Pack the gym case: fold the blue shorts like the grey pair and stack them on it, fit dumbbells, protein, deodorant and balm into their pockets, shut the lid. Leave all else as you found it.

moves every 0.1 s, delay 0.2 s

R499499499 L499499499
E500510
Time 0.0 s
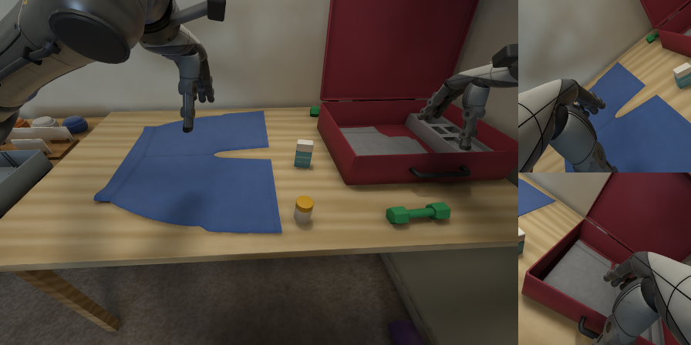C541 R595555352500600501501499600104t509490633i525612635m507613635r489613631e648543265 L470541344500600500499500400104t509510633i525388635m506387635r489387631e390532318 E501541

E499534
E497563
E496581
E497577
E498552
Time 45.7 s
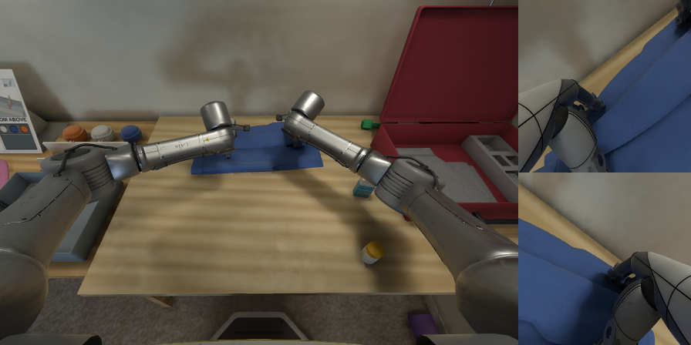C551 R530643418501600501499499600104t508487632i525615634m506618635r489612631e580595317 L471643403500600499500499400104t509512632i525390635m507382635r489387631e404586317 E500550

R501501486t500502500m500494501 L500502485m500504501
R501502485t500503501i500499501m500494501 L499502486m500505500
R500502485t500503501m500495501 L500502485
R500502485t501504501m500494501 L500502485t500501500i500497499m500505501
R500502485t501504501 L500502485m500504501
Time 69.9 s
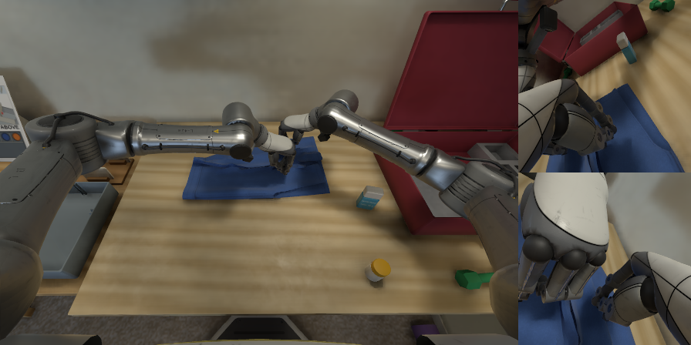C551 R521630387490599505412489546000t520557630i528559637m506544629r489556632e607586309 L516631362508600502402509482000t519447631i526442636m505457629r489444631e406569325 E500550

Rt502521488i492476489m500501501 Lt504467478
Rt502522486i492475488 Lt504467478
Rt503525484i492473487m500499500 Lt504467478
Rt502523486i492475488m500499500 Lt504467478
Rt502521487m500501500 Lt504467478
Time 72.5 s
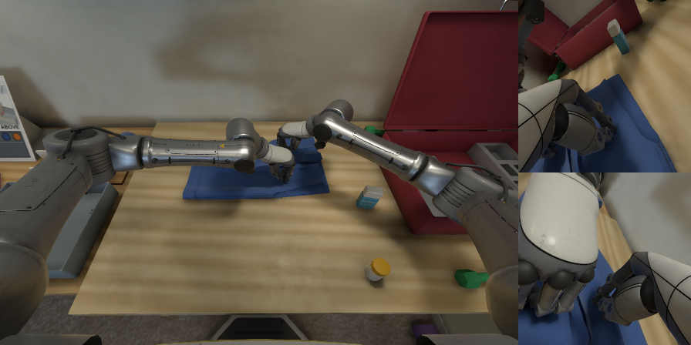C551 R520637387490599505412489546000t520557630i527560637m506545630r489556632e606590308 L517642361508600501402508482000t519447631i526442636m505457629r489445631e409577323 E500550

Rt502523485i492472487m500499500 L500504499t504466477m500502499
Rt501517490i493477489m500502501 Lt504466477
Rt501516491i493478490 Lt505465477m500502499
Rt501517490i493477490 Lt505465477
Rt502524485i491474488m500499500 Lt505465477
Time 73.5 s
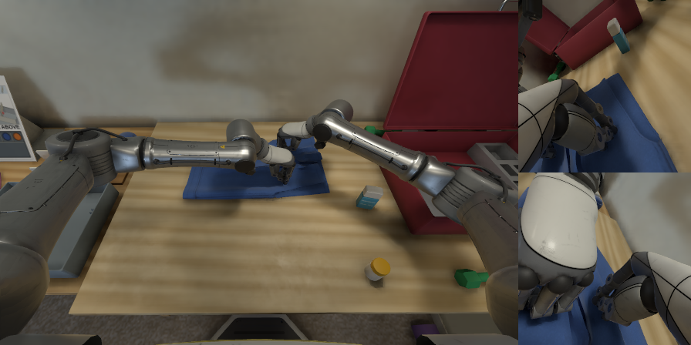C551 R520637387490599505412489546000t520558629i528560637m506545630r489556632e605590308 L517643361509600501402509482000t519448631i527443636m505459629r489448631e409578323 E500550

Rt502522486i491475488m500499500 Lt505465477
Rt503526483i491472486m500498499 Lt505465477
Rt502524484i490474487 Lt505465477
Rt501519488i491477489m500501500 Lt505465477
Rt501516490i492478490m500502501 Lt505465477
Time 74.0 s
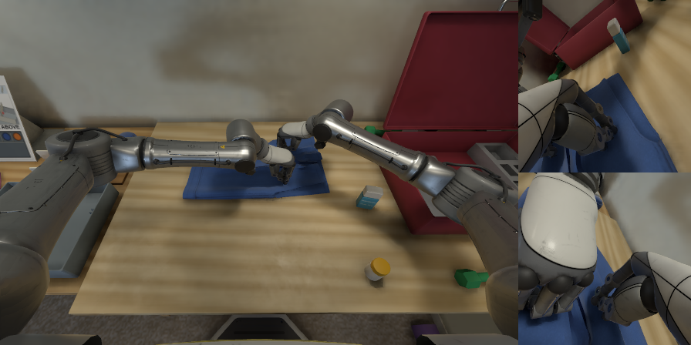C551 R520637387490599505412489546000t520558629i529559637m506545630r489556632e606590308 L517643361509600501402509482000t519448631i527443636m505459629r489448631e409578323 E500550

Rt501518490i492477490m500501501 Lt505465477
Rt502525484i491473487m500499500 Lt505465477
Rt503525483i491472486m500498499 Lt505465477
Rt501518490i493475489m500501501 Lt505465477
Rt501514492i493478490m500502501 Lt505465477
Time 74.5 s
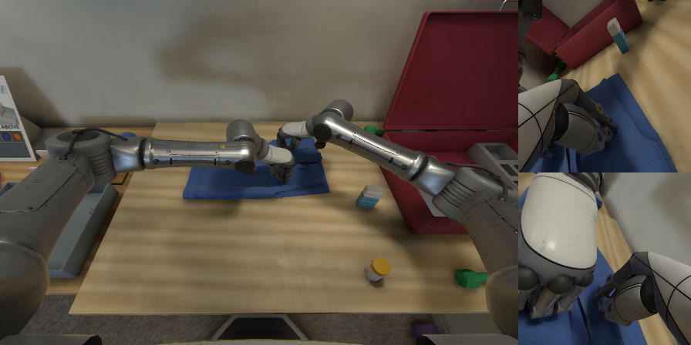C551 R520637387490599505412489546000t520558629i527560637m506545630r489556632e606590308 L517643361509600501402509482000t519448631i527443636m505459629r489448631e409578323 E500550

Rt501514492 Lt505465477
Rt501517490i492477490m500501500 Lt505465477
Rt502524485i489477489m500498499 Lt505465477
Rt503527481i489476487m499497498 Lt505465477
Rt502524484i490475487m499498499 Lt505465477
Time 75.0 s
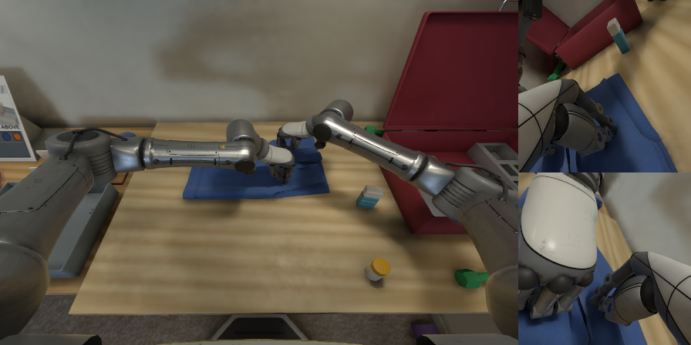C551 R520637387490599505412489546000t520559629i530557636m506545630r489556632e606590308 L517643361509600501402509482000t519447631i527443636m505459629r489448631e409578323 E500550

Rt502520487i491476488m499500500 Lt505465477
R500501499t503527481i490471485m500499500 Lt505465477
R499504499t503527481 Lt505465477
R499506499t503527481 Lt505465477
R500507498t503526481 Lt505465477
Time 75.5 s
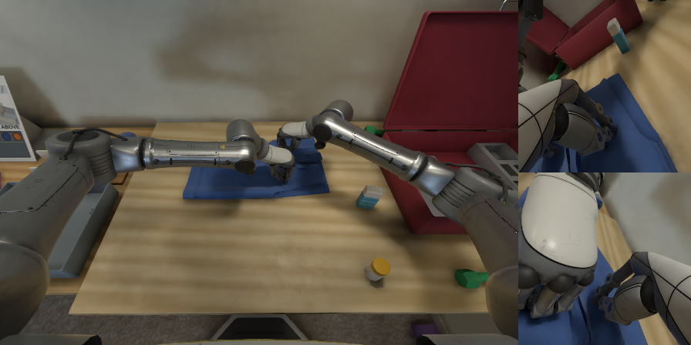C551 R520638387490599505412489546000t521560629i529559636m505543629r488556632e606590308 L517643361509600501402509482000t519447631i527443636m505459629r489448631e409578323 E500550

R501507498t503526481m500501500 Lt505465477
R501506498t503526481 Lt505465477
R500504499t503526482i488468485m500499500r500496500 Lt505465477
Rt503526482 Lt505465477
Rt503526482i488468484 Lt505465477
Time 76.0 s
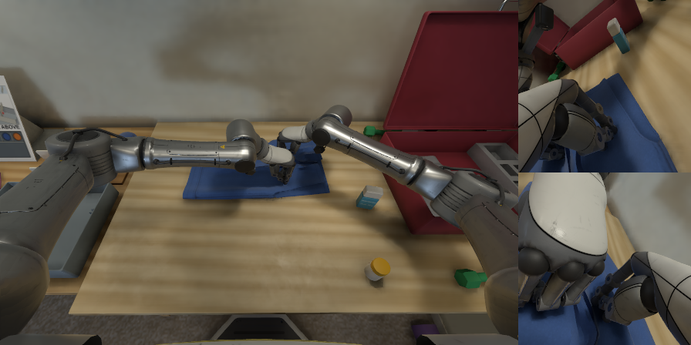C551 R520641386490599505412489546000t521560628i529559637m505543629r489556632e605592307 L517643361509600501402509482000t519447631i527443636m505459629r489448631e409578323 E500550

Rt503528481m500498499 Lt505465477
Rt503528480 Lt505465477
Rt503528480 Lt505465477
Rt503528480 Lt505465477
R500500499t503528480 Lt505465477
R500501499t503528480 Lt505465477
Rt503528480 Lt505465477
R499501499t503528480 Lt505465477
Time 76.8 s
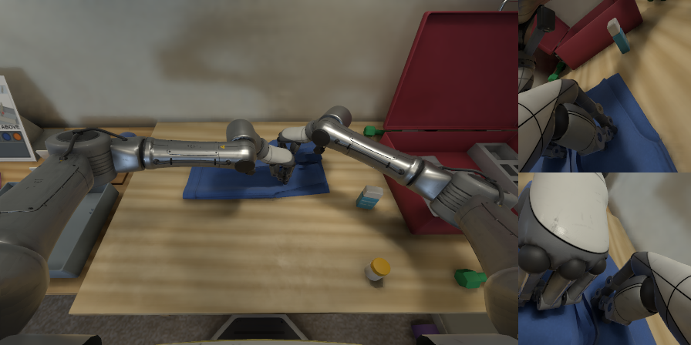C551 R520642386490599505412489546000t520559629i529557637m505541629r488552632e605592307 L517643361509600501402509482000t519447631i527443636m505459629r489448631e409578323 E500550

Rt503528480 Lt505465477
R500501499t503528480 Lt505465477
R500501499t503528480 Lt505465477
Rt503528480 Lt505465477
Rt503528480 Lt505465477
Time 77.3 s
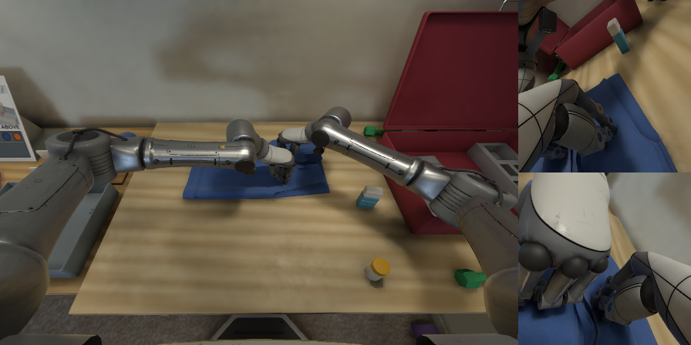C551 R520642386490599505412489546000t520559629i529557637m505541629r488552632e605593307 L517643362509600501402509482000t519447631i527443636m505459629r489448631e409578323 E500550

Rt503528480 Lt505465477
Rt503528480 Lt505465477
Rt503528480 Lt505465477
Rt503528480 Lt505465477
Rt503528480 Lt505465477
Rt503528480 Lt505465477
Rt503528480 Lt505465477
R500500501t503528480 Lt505465477
R500500502t503528480 Lt505465477
R499500505t503528480 Lt505465477
R499500509t503528480 Lt505465477
R499500511t503528480 Lt505465477
R500500512t503528480 Lt505465477
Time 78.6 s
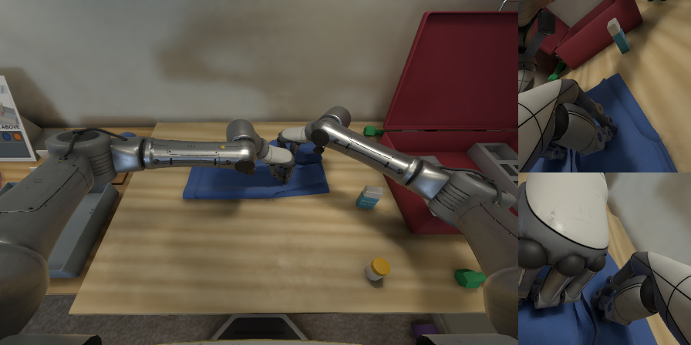C551 R520643388490599505412489546000t520559629i529557637m505541629r488552632e604592308 L517643362509600501402509482000t519447631i527443637m505459629r489448631e409578323 E500550

R500499513t503528480 Lt505465477
R500499514t503528480 Lt505465477
R500500513t503528480 Lt505465477
R499500513t503528480 Lt505465477
R499500513t503528480 Lt505465477
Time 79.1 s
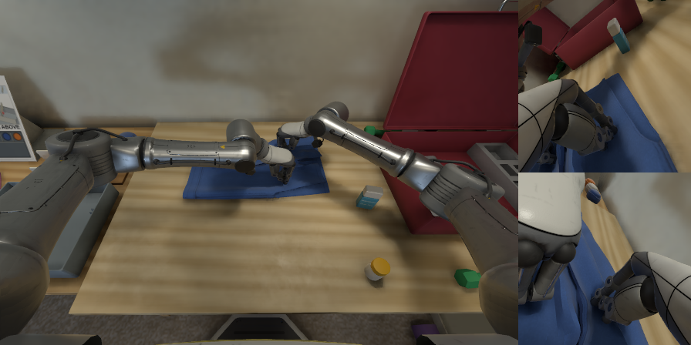C551 R520642394490599504412489546000t520559629i529557637m505541629r488551631e600591312 L517643362509600501402509482000t519447631i527443637m505459629r489448631e409578323 E500550

R500499513t503528480 Lt505465477
R500499512t503528480 Lt505465477
R500499510t503528480 Lt505465477
R500499507t503528480 Lt505465477
R500500504t503528480 Lt505465477
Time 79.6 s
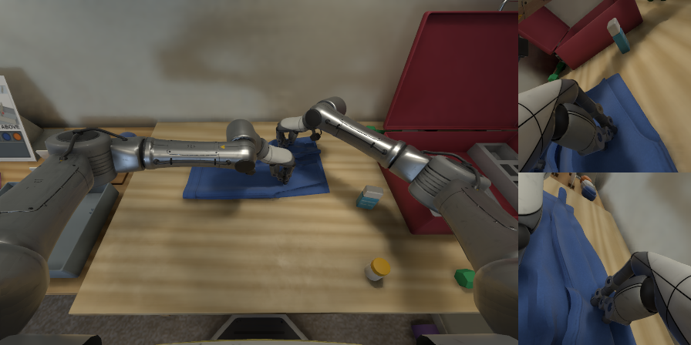C551 R520643401490599504412489546000t520559629i529557637m505541629r488552632e595589315 L517643361509600501402509482000t519447631i527443637m505459629r489448631e409578323 E500550

R499500501t503528480 Lt505465477
Rt503528480 Lt505465477
Rt503528480 Lt505465477
Rt503528480 Lt505465477
Rt503528480 Lt505465477
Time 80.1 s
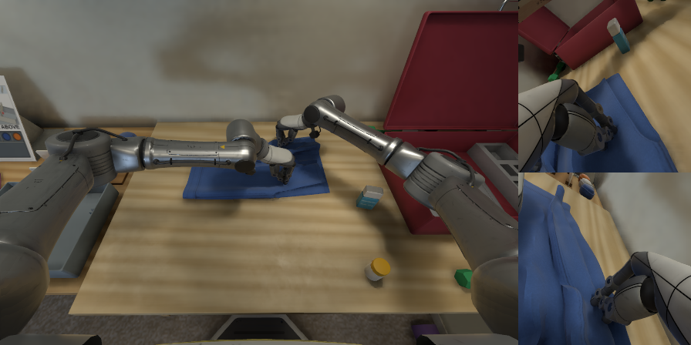C551 R520643404490599505412489546000t520559629i529557637m505541629r488552632e593588317 L517643361509600501402509482000t519447631i527443637m505459629r489448631e409578323 E500550

Rt503528480 Lt505465477
Rt503528480 Lt505465477
Rt503528480 Lt505465477
Rt503528480 Lt505465477
Rt503528480 Lt505465477
Rt503528480 Lt505465477
Rt503528480 Lt505465477
Rt503528480 Lt505465477
Rt503528480 Lt505465477
Rt503528480 Lt505465477
Rt503528480 Lt505465477
Rt503528480 Lt505465477
Rt503528480 Lt505465477
Rt503528480 Lt505465477
Rt503528480 Lt505465477
R500499500t503528480 Lt505465477
R500500501t503528480 Lt505465477
R500501503t503528480 Lt505465477
R500501507t503528480 Lt505465477
R500500510t503528480 Lt505465477
R500500512t503528480 Lt505465477
